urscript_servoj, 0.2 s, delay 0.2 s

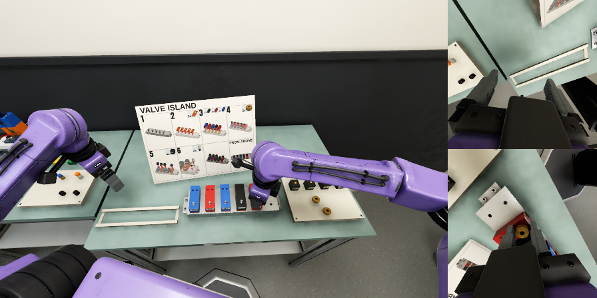R joints 96 28 82 115 -57 -100 -143, 390 -26 82, 0 0 -100, -98 18 0, 31. L joints 135 114 63 132 -34 -147 62, 311 437 148, 0 0 -100, -32 -95 0, 92. Torso joints 712. Base. Head 14 49. Camera 126 20 606, 64 16 -75, 25 -97 0
servoj([1.6721, 0.4843, 1.4276, 1.9993, -0.9892, -1.7440, -2.4896]) # right
rq_move(172) # right
servoj([2.3500, 1.9974, 1.1010, 2.3050, -0.5909, -2.5665, 1.0813]) # left
rq_move(6) # left
set_torso([0.712])
set_base([0.000, 0.000, 0.0000])
set_head([0.2488, 0.8485])

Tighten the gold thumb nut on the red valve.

servoj([1.6713, 0.4838, 1.4282, 1.9985, -0.9896, -1.7445, -2.4964]) # right
rq_move(191) # right
